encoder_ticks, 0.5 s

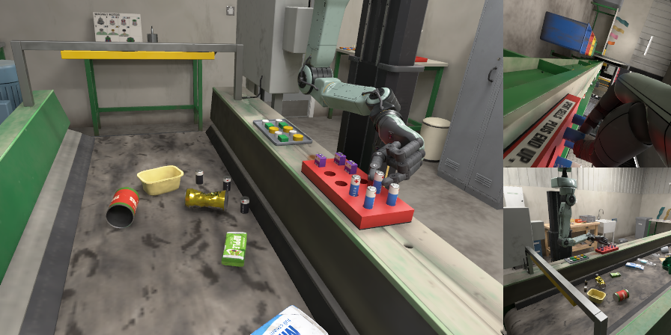R joints -94 -16 112 -51 -36 -22, 189 471 263, 83 42 -37, -44 90 3, 2, tips 20 41 149, 21 70 150, 8 54 76, -14 52 67. Torso joints 748. Base. Camera 681 1051 590, -30 -86 -41, -95 30 5
977,1867,3328,1471,1637,1796,2,20,41,149,21,70,150,8,54,76,-14,52,67,748,0,0,2048

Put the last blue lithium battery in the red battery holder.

977,1867,3321,1465,1641,1805,0,21,55,145,23,57,146,8,54,76,-14,52,67,748,0,0,2048
